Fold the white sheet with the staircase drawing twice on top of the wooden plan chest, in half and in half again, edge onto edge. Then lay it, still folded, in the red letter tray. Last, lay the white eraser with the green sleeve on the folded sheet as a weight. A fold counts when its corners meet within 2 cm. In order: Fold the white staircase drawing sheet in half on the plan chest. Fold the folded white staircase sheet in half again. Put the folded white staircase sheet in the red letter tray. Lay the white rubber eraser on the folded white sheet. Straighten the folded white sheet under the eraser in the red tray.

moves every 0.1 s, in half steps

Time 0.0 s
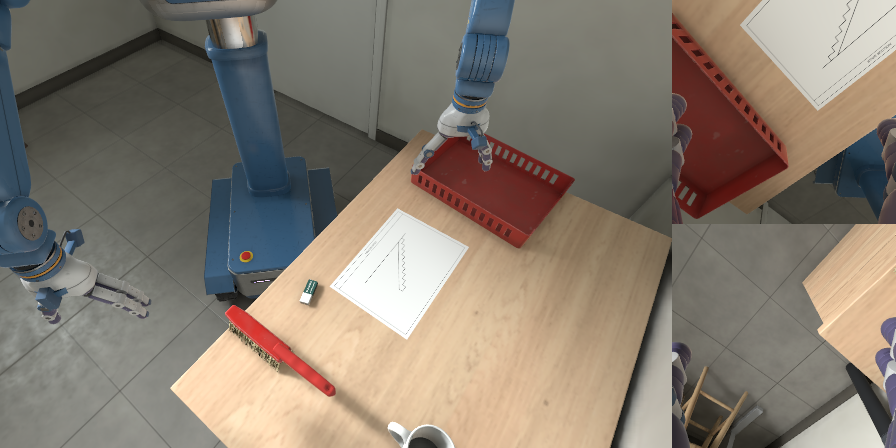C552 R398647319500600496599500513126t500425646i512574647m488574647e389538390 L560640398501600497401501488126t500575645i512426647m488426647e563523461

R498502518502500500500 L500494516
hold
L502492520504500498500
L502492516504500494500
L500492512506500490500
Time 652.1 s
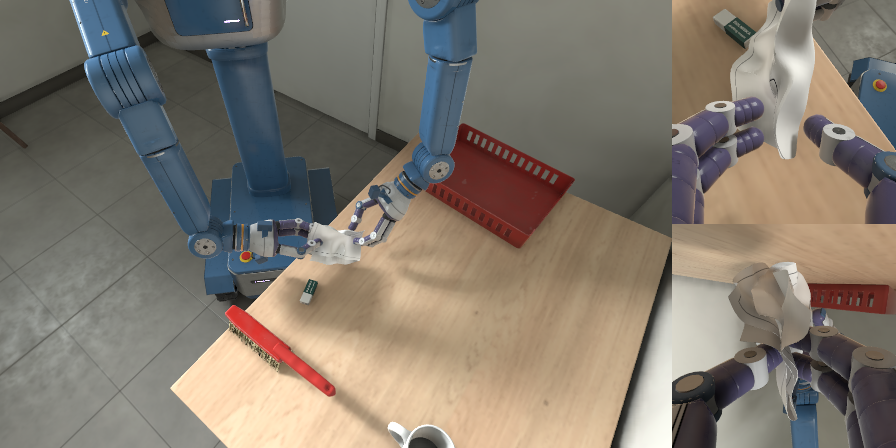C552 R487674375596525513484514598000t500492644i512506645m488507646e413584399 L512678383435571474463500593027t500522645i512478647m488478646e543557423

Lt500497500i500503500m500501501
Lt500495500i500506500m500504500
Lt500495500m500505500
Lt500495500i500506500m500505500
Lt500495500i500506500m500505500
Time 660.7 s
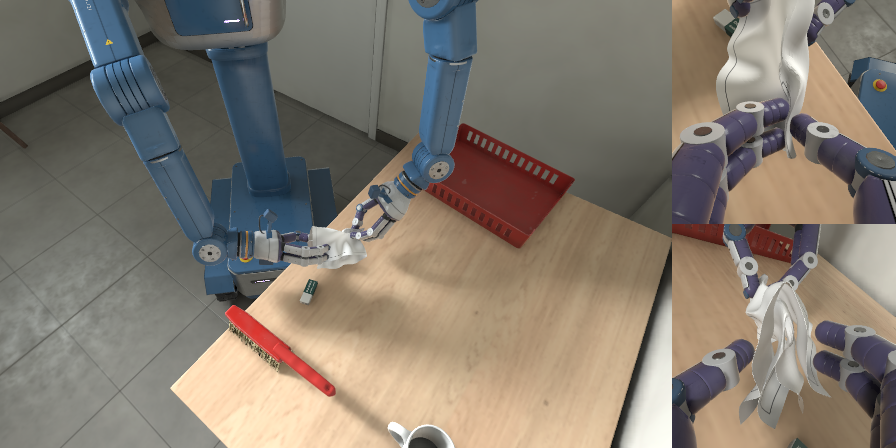C552 R489676372596525513524453415040t500471645i512529646m488527646e413589400 L512678383435572474463500593000t500512646i512496647m488496646e543557423

Rt500505500i500496500m500496500
Ri500496500m500496500
Rt500504500i500496500m500496500
Rt500504500i500496500m500496500
Rt500504500i500496500m500496500
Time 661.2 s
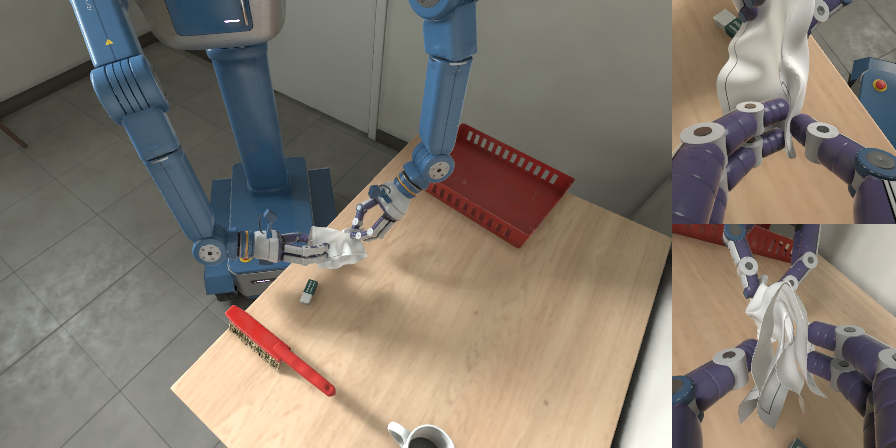C552 R490676372596525513524453415025t500479645i512522646m488520646e413589400 L512678383435572474463500593000t500512646i512496647m488496646e543557423

Rt500504500i500496500m500496500
Rt500504500i500496500m500496500
Rt500504500i500496500m500496500
Rt500504500i500496500m500496500
Rt500504500i500496500m500496500
Rt500504500i500496500m500495500
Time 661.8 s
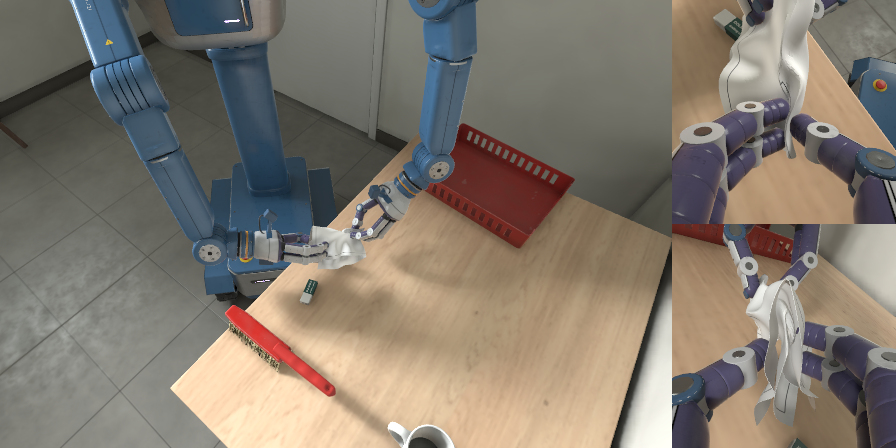C552 R490676372596525513524453415014t500484645i512516646m488515646e413589400 L512678383435572474463500593000t500512646i512496647m488496646e543557423

Rt500504500i500496500
Rt500504500i500496500m500495500
Rt500505500i500496500m500495500
Rt500505500i500496500m500495500
Rt500505500i500495500m500495500
Rt500506500i500495500m500494500
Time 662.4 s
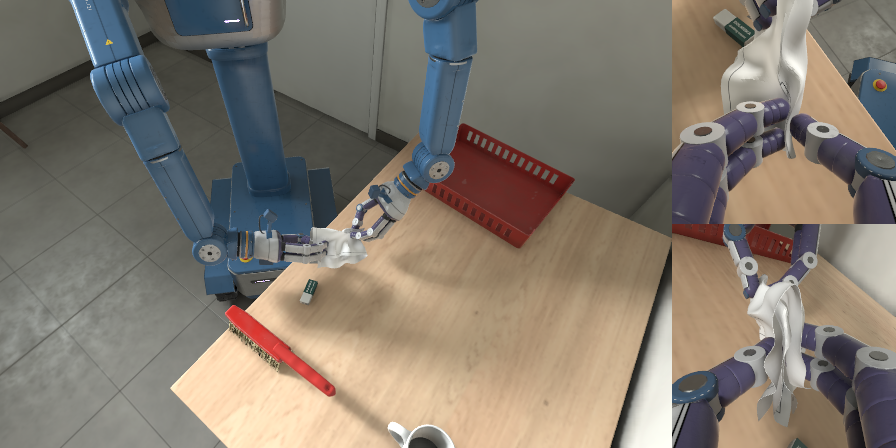C552 R489676372596525513524453415001t500491647i512510647m488508648e413589400 L512678383435572474463500593000t500512646i512496647m488496646e543557423

Rt500506499i500494499m500494499
Rt500502499i500493499m500492499
Rm500496498
Rt500508497i500495498m500494497
Rt500515494i500492496m500490495
Rt500520491i500488494m500486493
Rt500520490i500487494m500485493
hold
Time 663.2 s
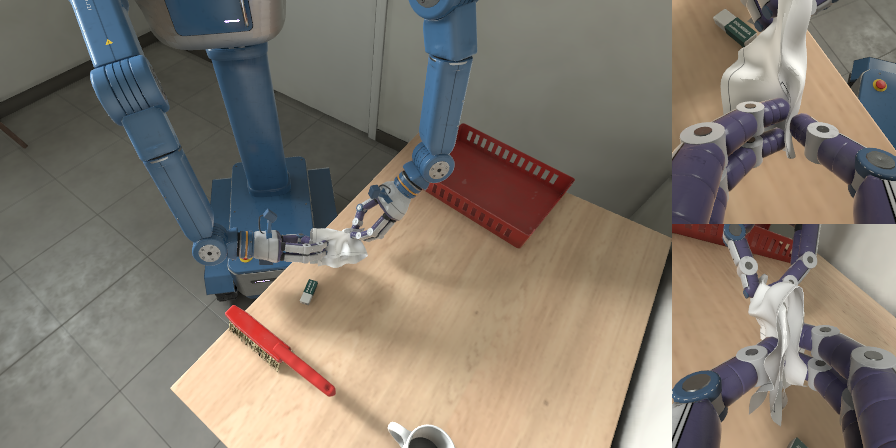C552 R489676372596525513524453415000t500492647i512509647m488507648e412589400 L512678383435572474463500593000t500512646i512496647m488496646e543557423

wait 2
Rt500518491m500485493
Rt500511494i500493496m500492495
Rt500497497i500504498m500504498
Rt500487499i500511500m500513499
Rt500485500i500513500m500514500
hold
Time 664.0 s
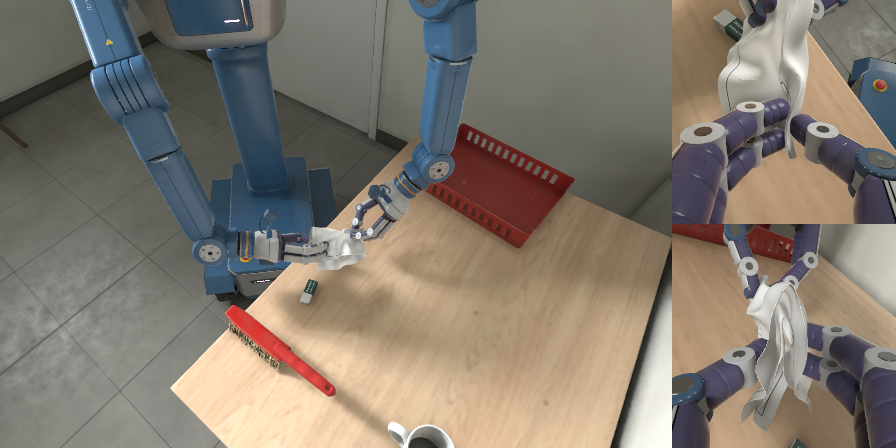C552 R490676372596525513524453415018t500482645i512517646m488516646e413589400 L512678383435572474463500593000t500512646i512496647m488496646e543557423

Rt500496500i500504500m500505500
hold
hold
R496498504502502500500
R494504502504502500500
R492506502504500500500
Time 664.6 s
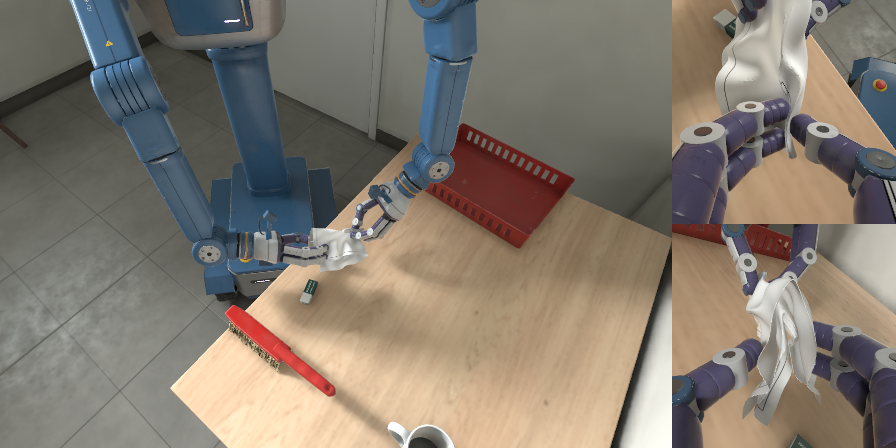C552 R489677372596525512523454414026t500478645i512521646m488521647e412590400 L512678383435572474463500593000t500512646i512496647m488496646e543557423

R490506504504500500500
R490504504
R494500504
hold
R498494508
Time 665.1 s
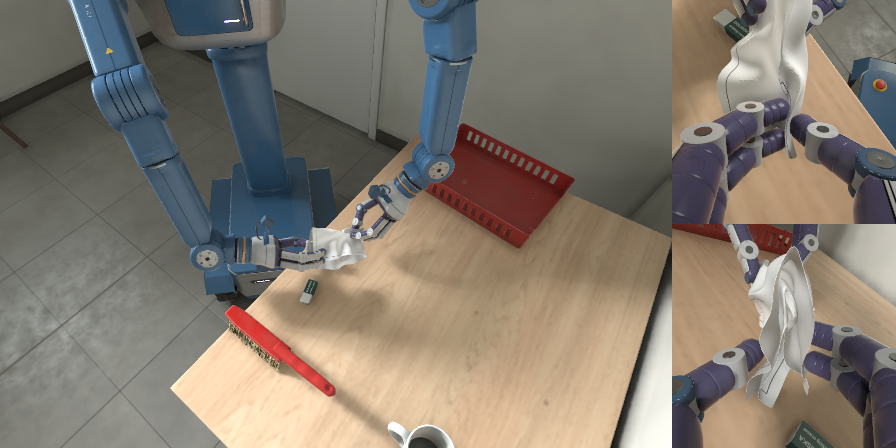C552 R487680371596525513523455414026t500478645i512521646m488521647e410593401 L512678383435572474463500593000t500512646i512496647m488496646e543557423

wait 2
Rt500505500i500495500m500495500
hold
Rt500505500i500495500m500495500
Rt500505500i500495500m500495500
Rt500505500i500495500m500495500
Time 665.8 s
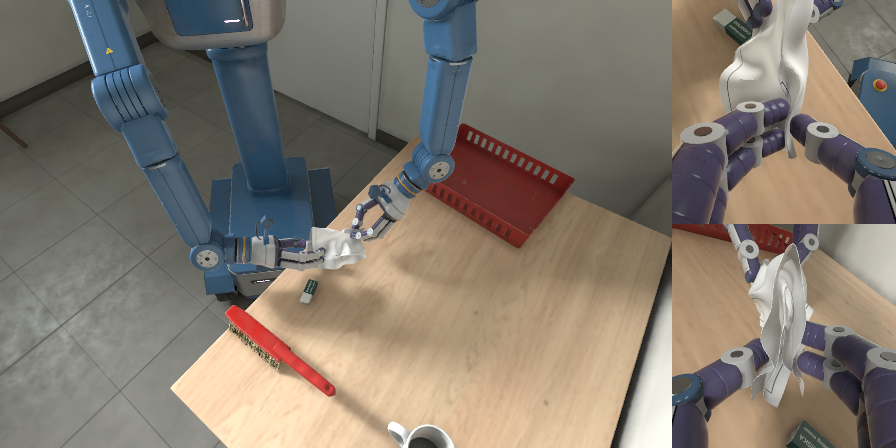C552 R487680371596525513523455414015t500484645i512516647m488516647e410593401 L512678383435572474463500593000t500512646i512496647m488496646e543557423

Rt500505500i500495500m500495500
Rt500505500i500495500m500495500
Rt500505500i500495500m500495500
Rt500505500i500495500m500495500
Rt500505500i500494500m500494500
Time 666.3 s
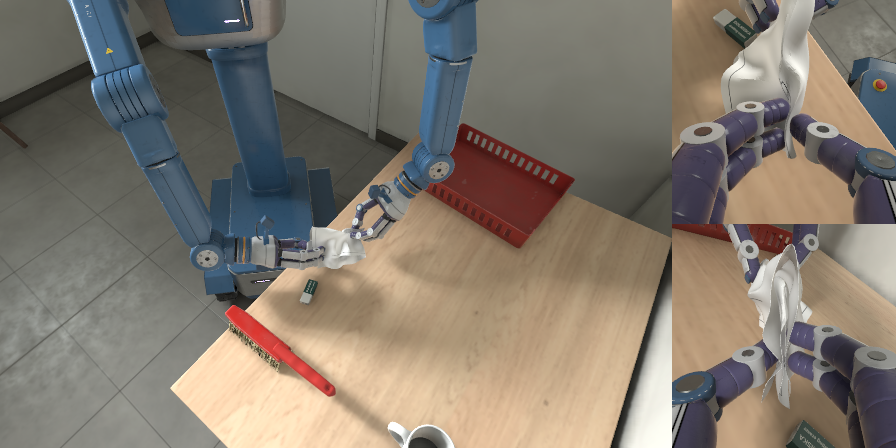C552 R487680371596525513523455414002t500490646i512510647m488509647e410593401 L512678383435572474463500593000t500512646i512496647m488496646e543557423

Rt500506500i500494500m500494500
Rt500502499i500493499m500493499
Rt500504498i500496498
Rt500510495i500492496m500492496
Rt500517493i500488495m500488495
Rt500520490i500484493m500485492
Rm500485493
hold
Ri500485493
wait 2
Rt500515492i500489494m500489494
Rt500499497i500504498m500505498
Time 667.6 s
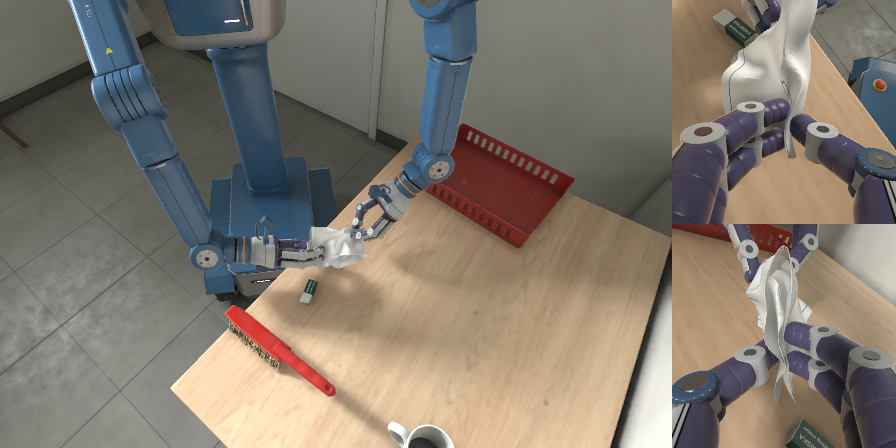C552 R487680371596525513523455414000t500491646i512508647m488507648e410593400 L512678383435572474463500593000t500512646i512496647m488496646e543557423

Rt500479499i500522499m500521499
Rt500474500i500523500m500526500
Rt500475500i500524500m500524500
Rt500487500i500513500
Rt500495500
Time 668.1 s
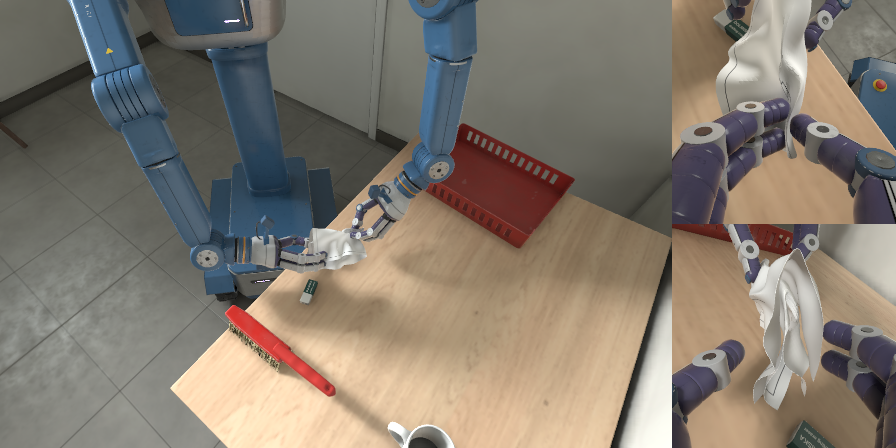C552 R488680371596525513523455414053t500464645i512534647m488534647e410593401 L512678383435572474463500593000t500512646i512496647m488496646e543557423

Rm500502500
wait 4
R496492508
R494492508
R490490506
R486490506
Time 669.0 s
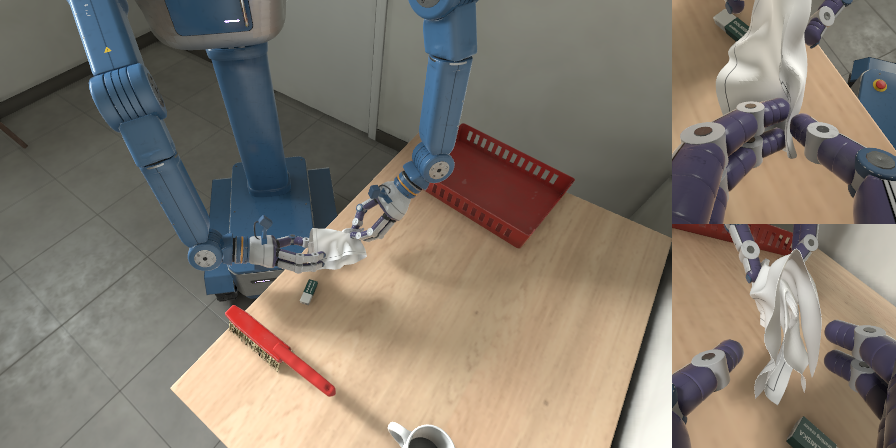C552 R486679371596525513523455414056t500463646i512536647m488536647e410593400 L512678383435572474463500593000t500512646i512496647m488496646e543557423

R486490506
hold
hold
hold
R508496504t500505500i500495500m500495500
R518500502
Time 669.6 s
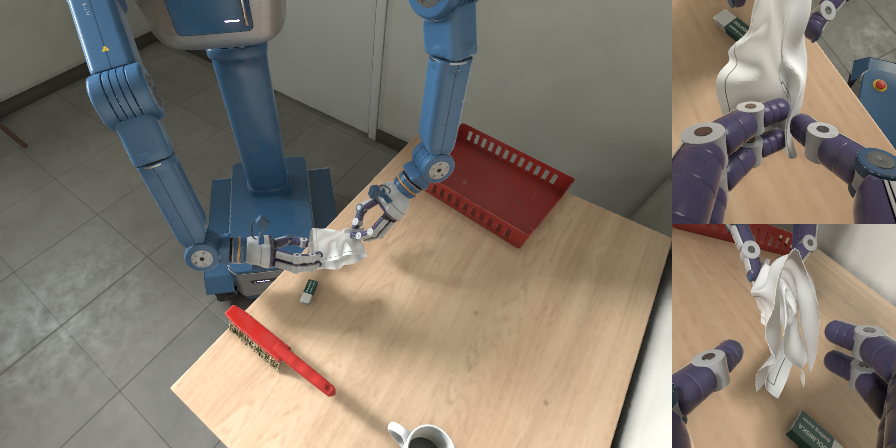C552 R486679370596525513523455414054t500464646i512535647m488535647e409593400 L512678383435572474463500593000t500512646i512496647m488496646e543557423

R518500502t500502500i500498500m500498500
R512498504t500507499i500495499m500495499
R506494508t500504499i500497499m500497499
Rt500508498i500494499m500494499
Rt500498501i500501501m500501501
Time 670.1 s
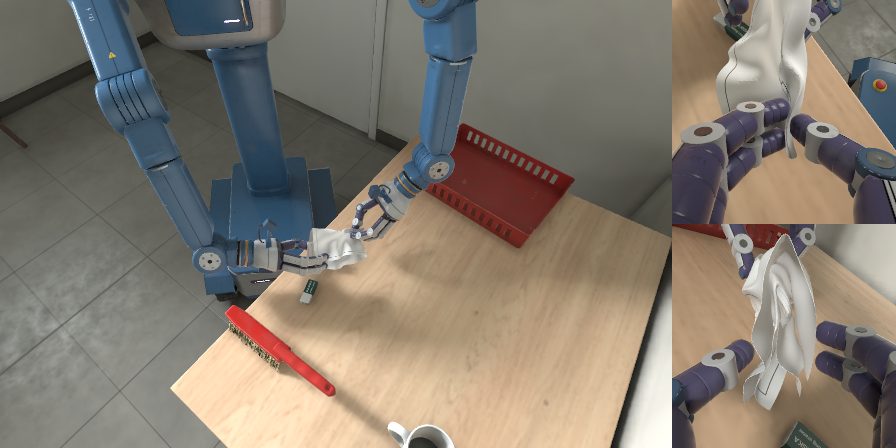C552 R489681369596525513523455414038t500473644i512528646m488528646e410596402 L512678383435572474463500593000t500512646i512496647m488496646e543557423

Ri500502501m500502501
Rt500503501i500496501m500496501
Rt500505500i500495500m500495500
Rt500506500i500495500m500494500
Rt500505500i500494500m500494500
Rt500505500m500494500
